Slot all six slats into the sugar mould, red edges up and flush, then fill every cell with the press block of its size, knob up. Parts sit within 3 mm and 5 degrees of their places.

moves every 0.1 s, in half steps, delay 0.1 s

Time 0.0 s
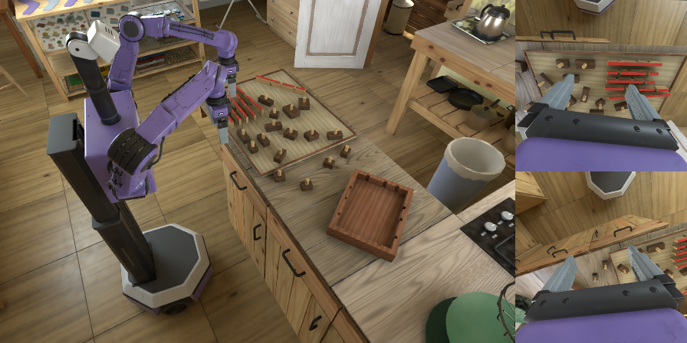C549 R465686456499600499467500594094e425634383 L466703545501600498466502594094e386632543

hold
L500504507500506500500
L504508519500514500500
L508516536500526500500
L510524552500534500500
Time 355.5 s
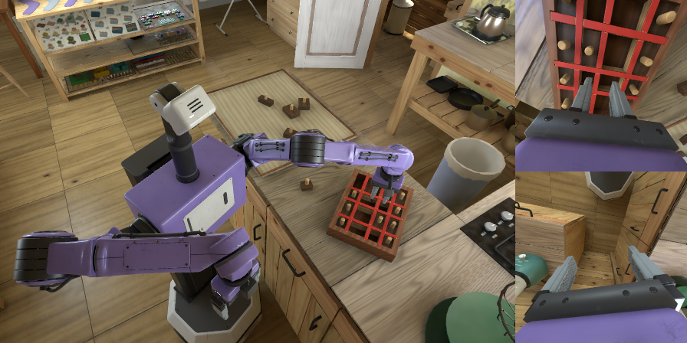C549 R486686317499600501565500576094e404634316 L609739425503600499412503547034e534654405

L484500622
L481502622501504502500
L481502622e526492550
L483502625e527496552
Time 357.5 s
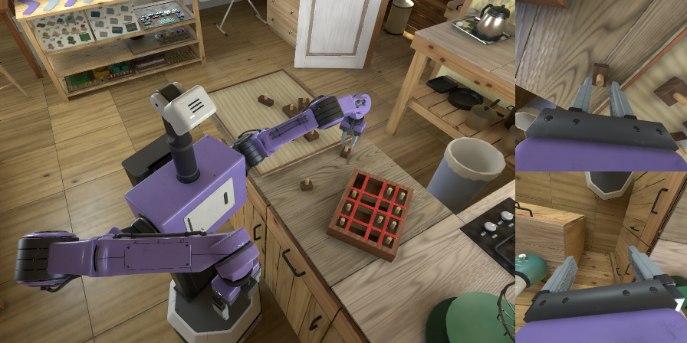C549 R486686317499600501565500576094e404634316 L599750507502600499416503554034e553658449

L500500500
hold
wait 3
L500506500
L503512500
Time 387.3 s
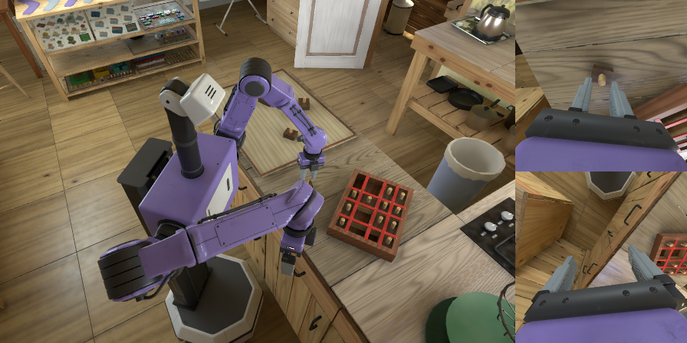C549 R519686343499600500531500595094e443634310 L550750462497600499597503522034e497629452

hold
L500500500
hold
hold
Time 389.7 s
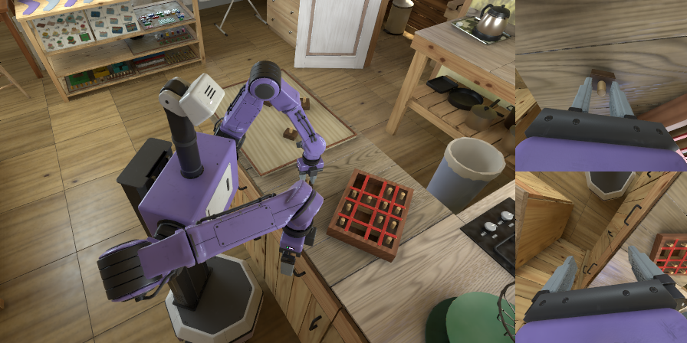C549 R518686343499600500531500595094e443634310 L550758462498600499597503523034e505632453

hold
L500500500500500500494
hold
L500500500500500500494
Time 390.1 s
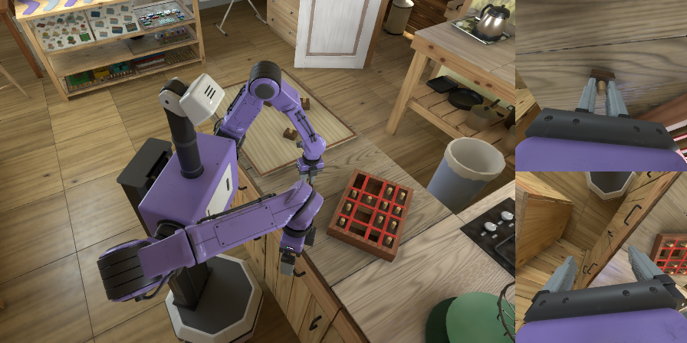C549 R518686343499600500531500595094e443634310 L550758462498600499597503523022e505632453

hold
L500500500500500500495
hold
L500500500500500500495
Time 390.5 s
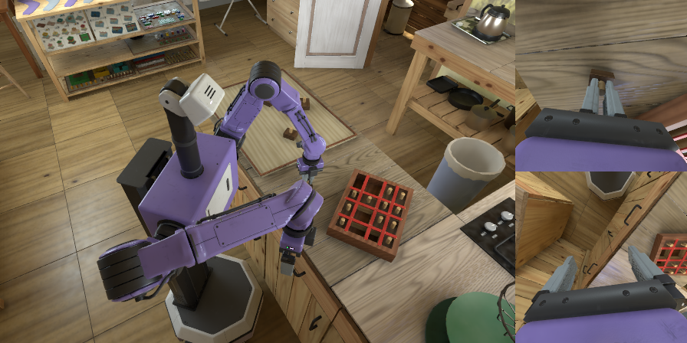C549 R518686343499600500531500595094e443634310 L550758462498600499597503523013e505632453

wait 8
L500476500
L500448500
L498412501
L498390501e409476462
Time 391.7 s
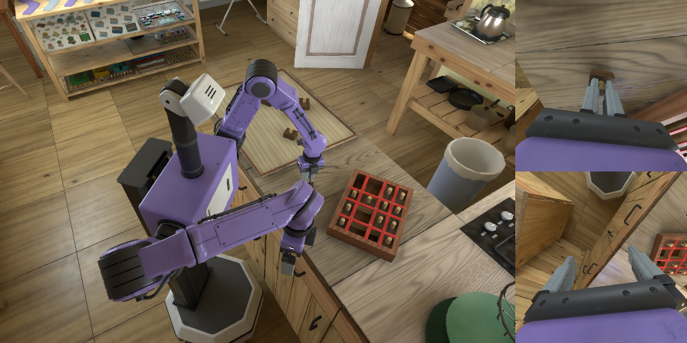C549 R519686343499600500531500595094e443634310 L550753462498600499597502523013e502630453

L508386487500494500500e416494420
L526398467500486500500e441512397
L552432436500476503500e486518429
L572466412500468503500e526516471
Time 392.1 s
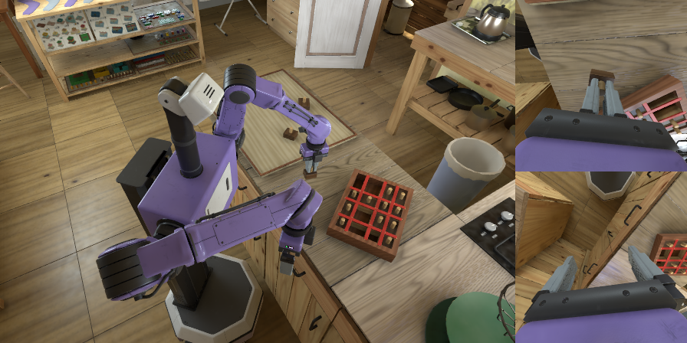C549 R518686343499600500531500595094e443634310 L551736460498600499597502526013e487628443

L586492400498464501500e556514502
L588502396497462500500e567514511
L587502394499460498500e573520512
L581502390499460498500e573526507
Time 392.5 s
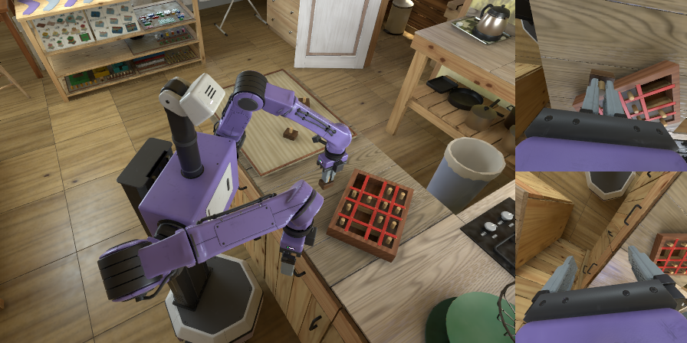C549 R519686343499600500531500595094e442634310 L565732442497600499588503547013e494631440

L581502390499460498500e574534497
L584502391499460498500e573544485
L585502392499460498500e574552479
L585500395499460498500e573562475
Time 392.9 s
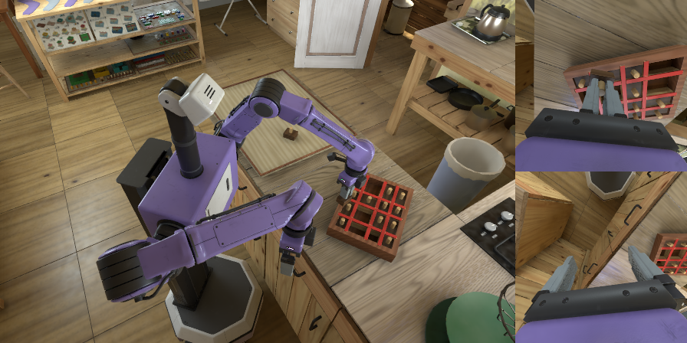C549 R518686343499600500531500595094e442634310 L579732423497600499575503567013e507637439

L583500396499462498500e572572471
L582502398499462498500e575582474
L580516402499462498500
L574530411499466498500
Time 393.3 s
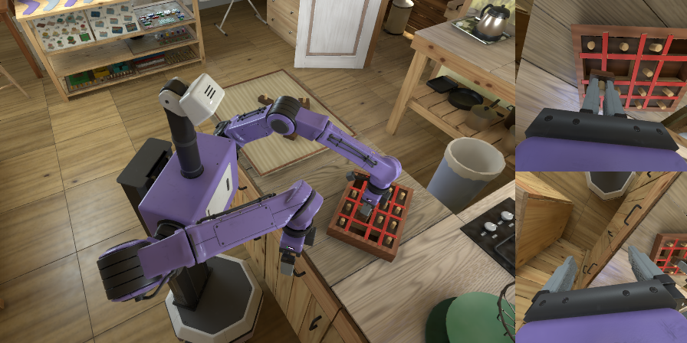C549 R518686343499600500531500595094e442634310 L592732405498600499557502582013e519648434

L550546440499476498500
L526552467
L507540490
hold
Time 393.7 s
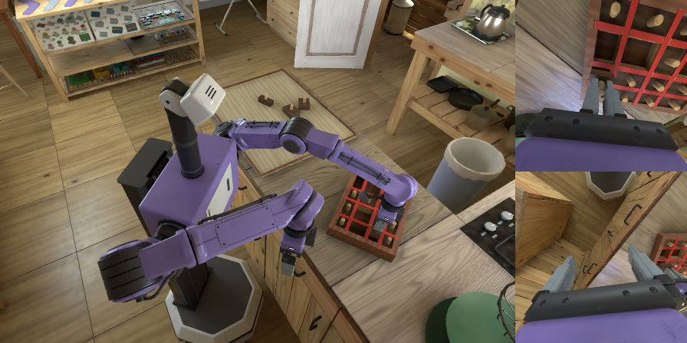C549 R519686343499600500531500595094e442634310 L601739395498600498546502589013e529664430

L498506501499500498500
hold
hold
hold
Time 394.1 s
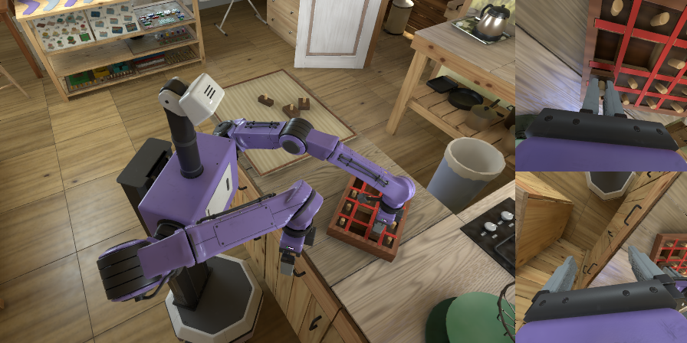C549 R518686343499600500531500595094e443634310 L600741395499600498546502589013e529665429

hold
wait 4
L502502499
L503506500
L503508500
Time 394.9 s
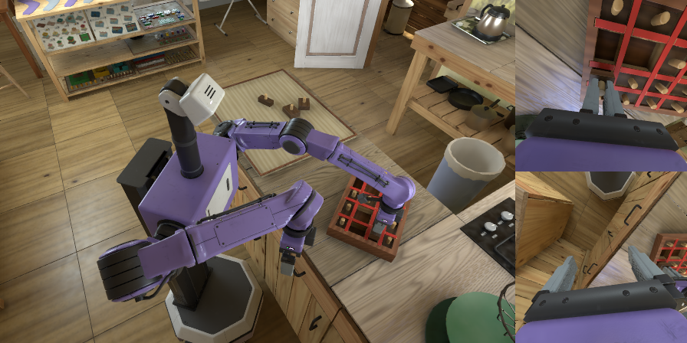C549 R518686343499600500531500595094e443634310 L601741395499600498546502589013e529665429

L504508502
hold
hold
L500500500
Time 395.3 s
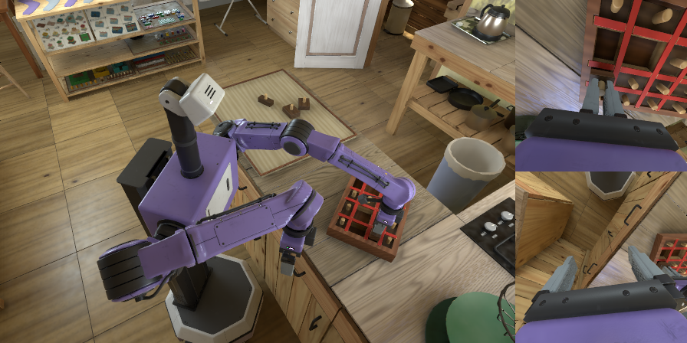C549 R518686343499600500531500595094e443634310 L601742395499600498546502589013e530666429

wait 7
L500502500
L500506500
L501508502
L501510502
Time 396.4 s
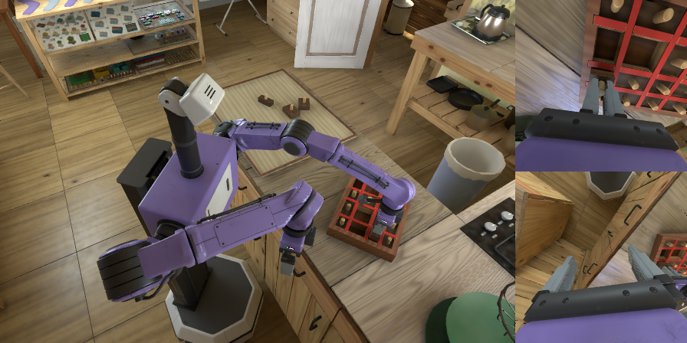C549 R518686343499600500531500595094e443634310 L601743395499600498546502589013e530666429

L500510500
L500510500
L500508500
L500506500
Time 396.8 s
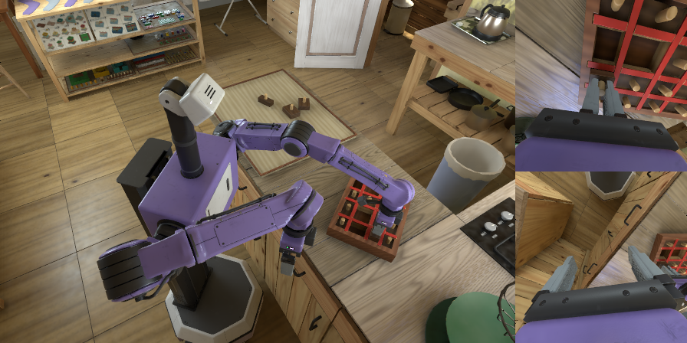C549 R518686343499600500531500595094e443634310 L601745395499600498546502589013e530667429

L500504500
hold
hold
hold
hold
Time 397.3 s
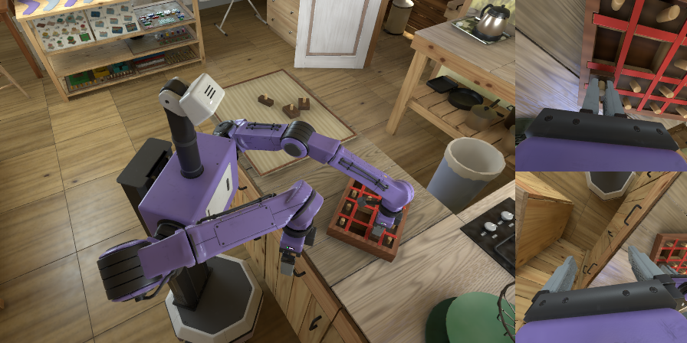C549 R518686343499600500531500595094e443634310 L601746395499600498546502589013e530667429

hold
hold
L500498503
hold
hold
L500500500
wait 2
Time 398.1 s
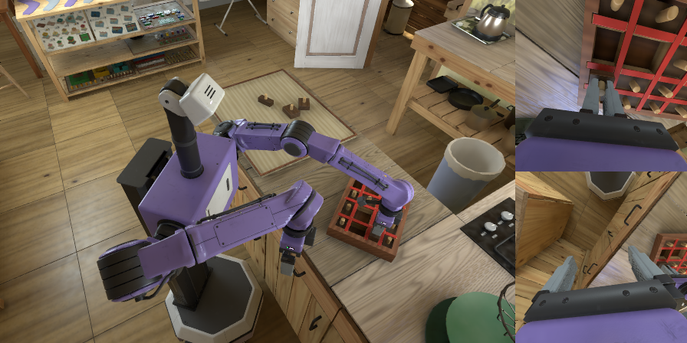C549 R518686343499600500531500595094e443634310 L601745395499600498546502589013e530667429

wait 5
L500504500
L500508500
L500514500
L500518500
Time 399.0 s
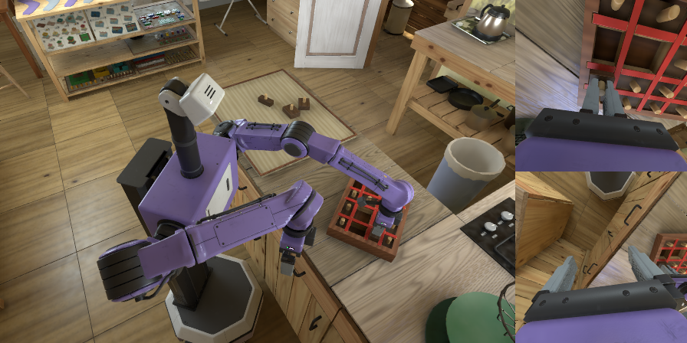C549 R518686343499600500531500595094e443634310 L601746395499600498546502589013e530668429

L500520500
L500522500
L500522500
L500522500
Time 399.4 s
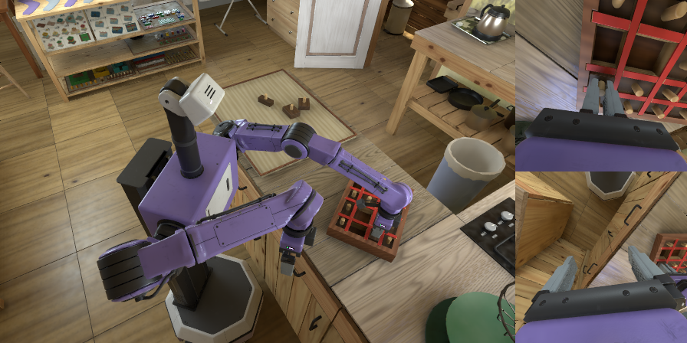C549 R518686343499600500531500595094e443634310 L601749395499600498546502589013e531669429

L500516500
L500512500
hold
hold
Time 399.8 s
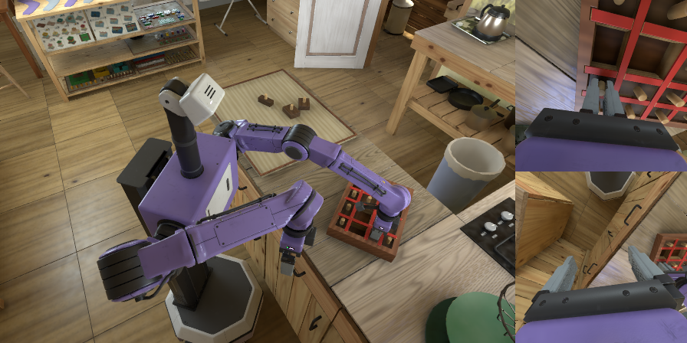C549 R518686343499600500531500595094e443634310 L601752395499600498546502589013e531670428

hold
L500500500500500500520
hold
hold
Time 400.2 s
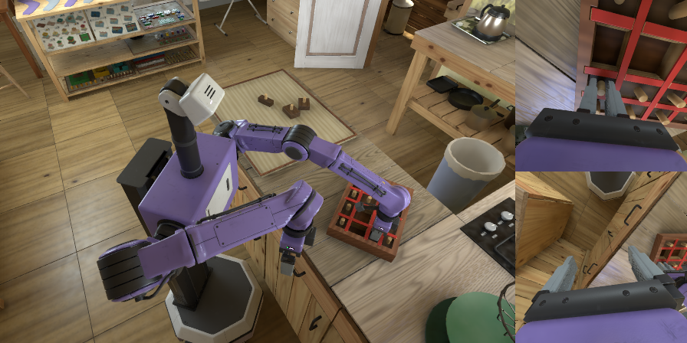C549 R518686343499600500531500595094e443634310 L601753395499600498546502589019e532671428

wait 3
L500474500
L498450504
L490426524
L477424551
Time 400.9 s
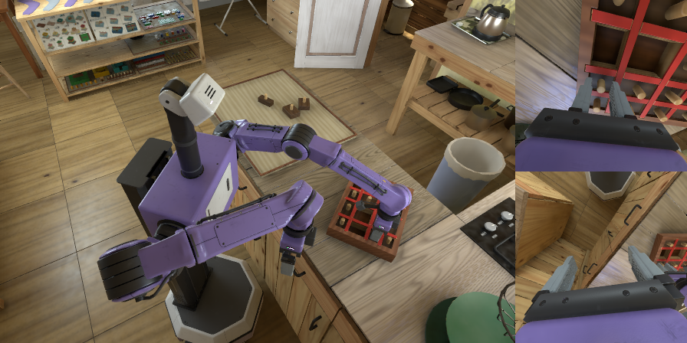C549 R518686343499600500531500595094e443634310 L601750395499600498546502589033e531669429

L463444583
L449470605
L443490617
L442496622
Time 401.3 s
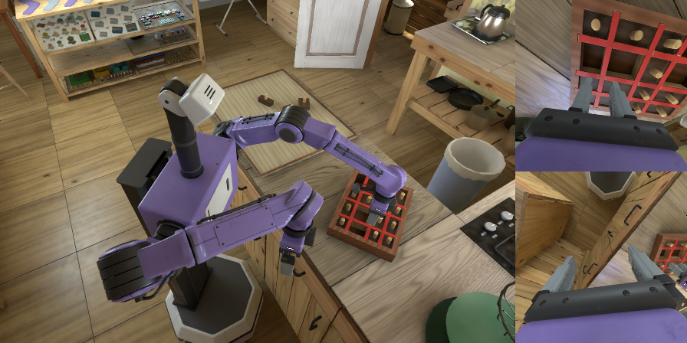C549 R518686343499600500531500595094e443634310 L596740407500600498546502589033e525654434

L443498624
L445500625501502502500e461446552
L445500625e462452554
L446498627e463456556
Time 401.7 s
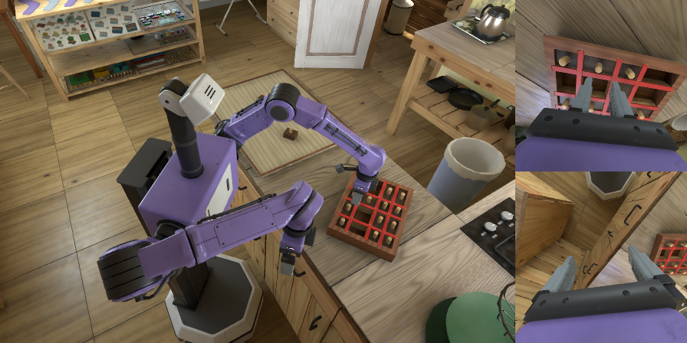C549 R518686343499600500531500595094e443634310 L587739428500600497546503589033e517642444

L443498624e463460558
L442498622e461464559
L441500623e461470559
L442500625501502502500e464474560
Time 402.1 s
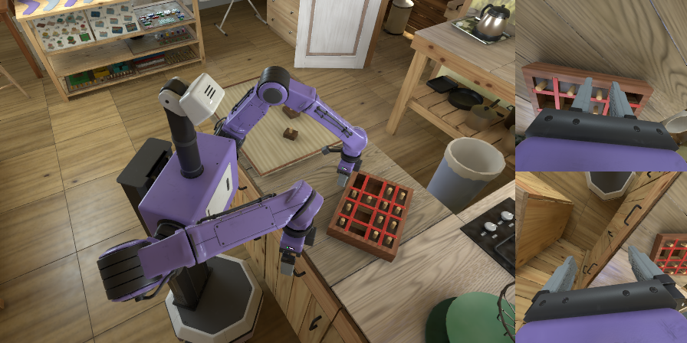C549 R518686343499600500531500595094e443634310 L578739449499600497547503588033e511635454

L443504624
L445506623
L443504624
L443500627
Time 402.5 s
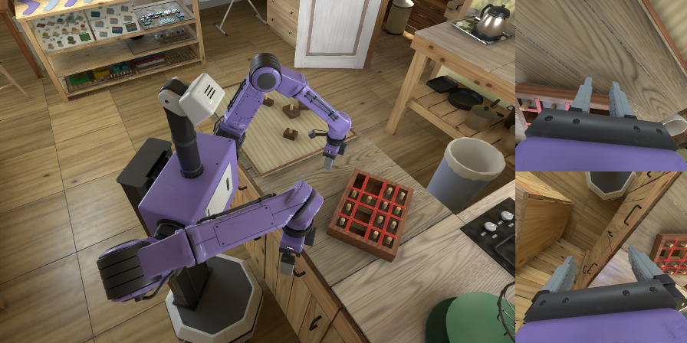C549 R518686343499600500531500595094e443634310 L568739470499600497547503588033e505631465

L440500626e470492536
L442500625e481494511
L442502622e495498493
L444502621e504502492
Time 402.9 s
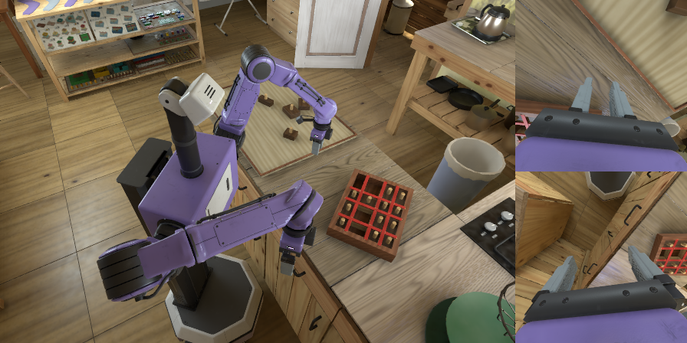C549 R518686343499600500531500595094e443634310 L558739492499600497547503588033e499629472

L442502622503502500500e514506495
L442500625e523510501
L442500625e529512506
L443502624e538518515
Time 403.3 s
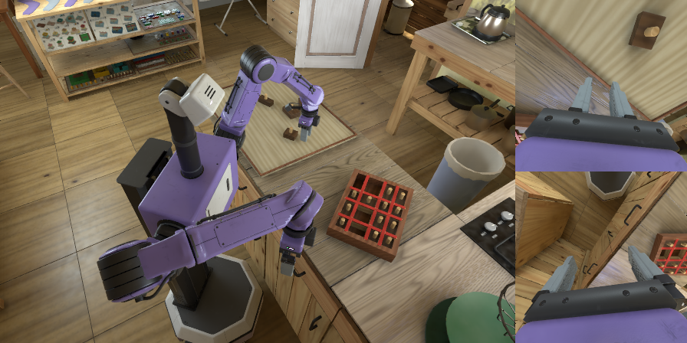C549 R518686343499600501531500595094e443634310 L548740512499600497548503588033e500629472

L445510620e546526524
L450520612e553532529
L465536579e546532531
L481544543e534526527
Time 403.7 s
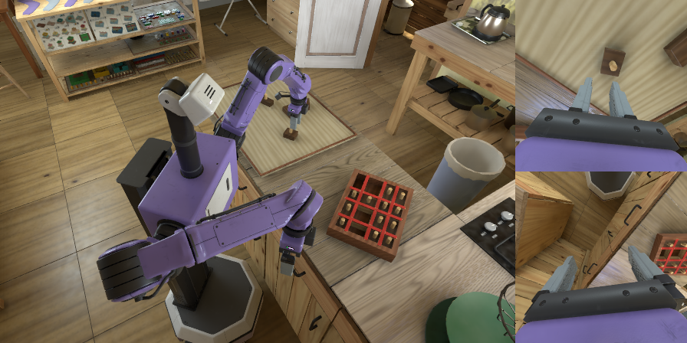C549 R518686343499600500531500595094e442634310 L540741531499600497548503588033e507633476

L493536515e520516518
Le510508507
hold
hold
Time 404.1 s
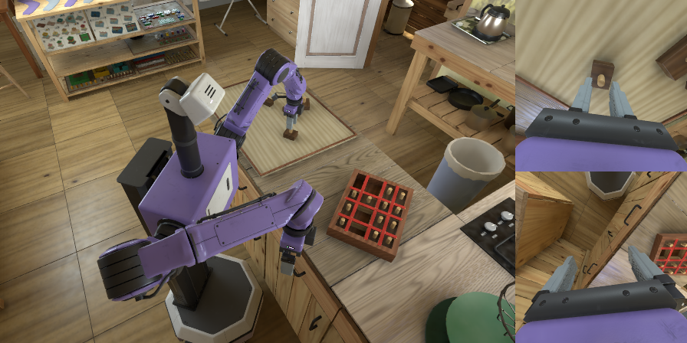C549 R518686343499600500531500595094e442634310 L537747538499600498548503588033e512636480

hold
hold
hold
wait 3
L500504500
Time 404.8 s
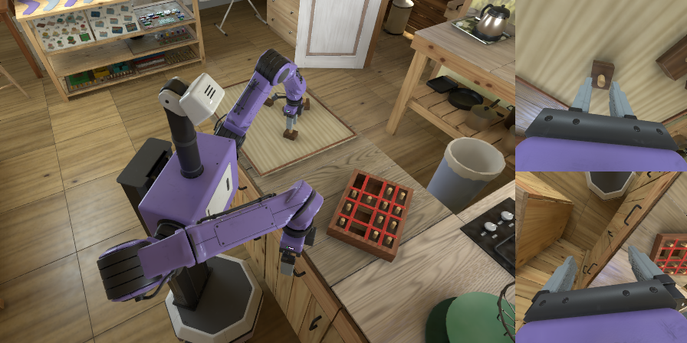C549 R518686343499600500531500595094e443634310 L537747538499600498548502588033e512636480

L501510502
L501518502
L500522503
L498526501
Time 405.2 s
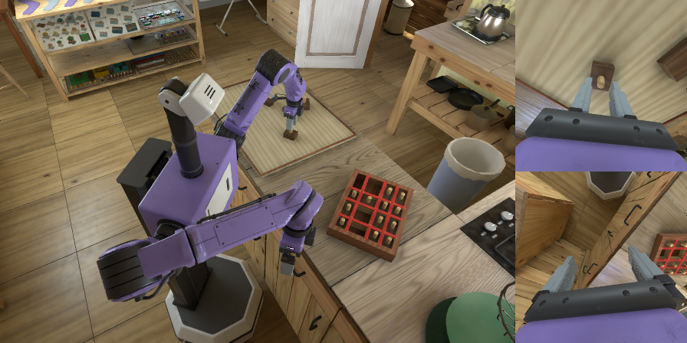C549 R518686343499600500531500595094e443634310 L537749538499600498548502588033e512637481

L498526501
L500522500
L500516500
hold
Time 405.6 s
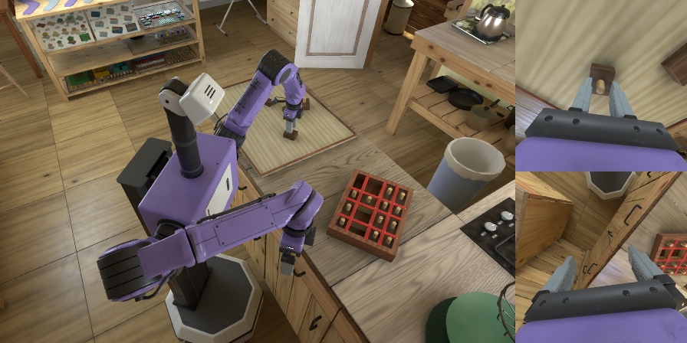C549 R518686343499600500531500595094e443634310 L537754539499600498548502588033e514639483

hold
hold
L500500500500500500494
hold
L500500500500500500494
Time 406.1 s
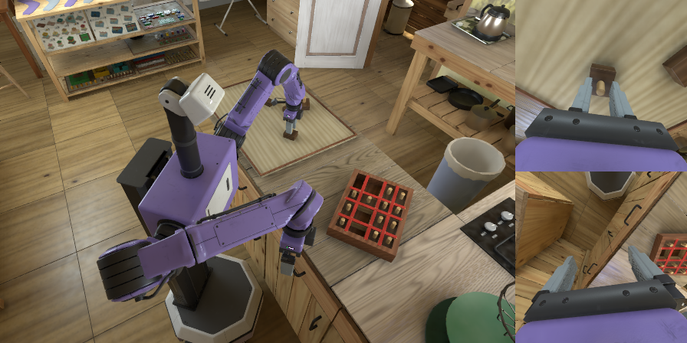C549 R518686343499600500531500595094e443634310 L537754539499600498548502588027e514639484

hold
L500498500500500500494
hold
L500500500500500500495
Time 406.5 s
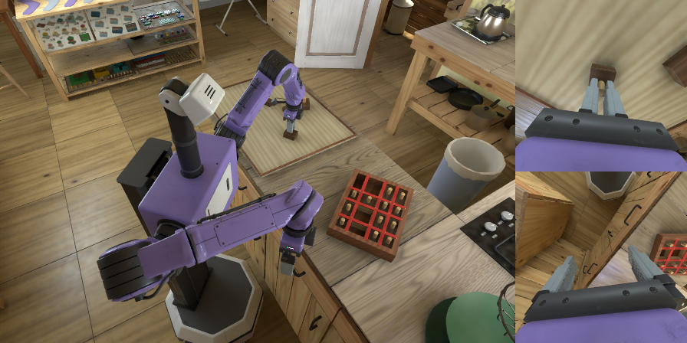C549 R518686343499600500531500595094e443634310 L537754539499600498548502588015e514639484

hold
hold
hold
L500500500500500500495
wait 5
L499476498
L497448500
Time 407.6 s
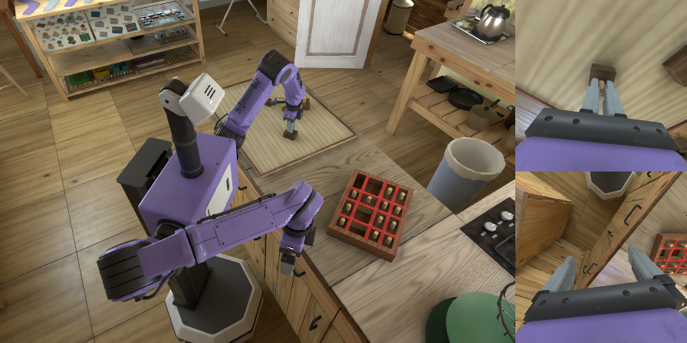C549 R518686343499600500531500595094e443634310 L537754539499600498548502588014e514639484

L497410500e471470456
L500390493e476472439
L510396466e485478417
L525418435e488482408
